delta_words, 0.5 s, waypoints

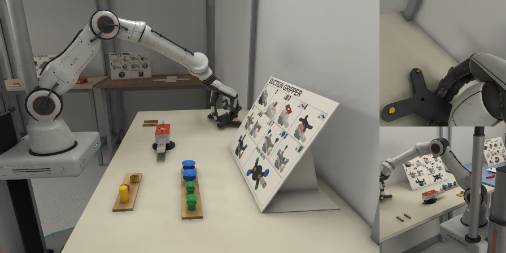R 158 371 1255, 0 100 0, 98 0 21, 47, tips 21 31 176, 34 99 178, 9 100 177, -14 57 86, -30 57 78. Base. Camera 1253, -1 31 95, 100 2 0

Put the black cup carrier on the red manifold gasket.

R left 33 up 33 near 35 cw 23 close 15t501519496i499491498m500491497r499502494l500501496 B500500500
